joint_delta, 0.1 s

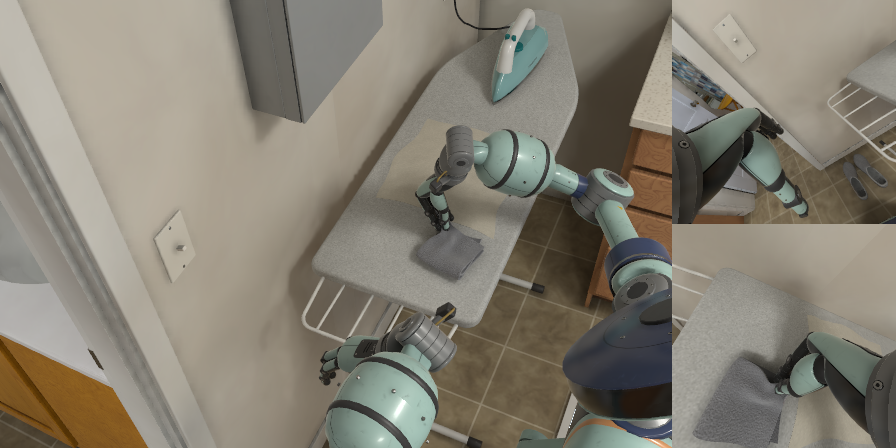R joints 51 65 -28 106 68 -107 45, 483 -413 932, -35 12 -93, 88 -31 -37, 0, tips 14 40 126, 22 52 126, 4 52 126, -13 47 122. L joints 122 32 -90 126 -95 90 -85, 427 52 1061, 0 0 -100, -100 0 0, 96, tips 15 12 123, 21 -106 124, 4 -106 125, -13 -107 122. Torso joints 303. Camera 117 577 2097, 36 -57 -74, -89 -45 -8

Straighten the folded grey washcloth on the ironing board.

R512505484496504508501500t505537482i496479490m501490495r500500500 L501500501499501500499500 T499
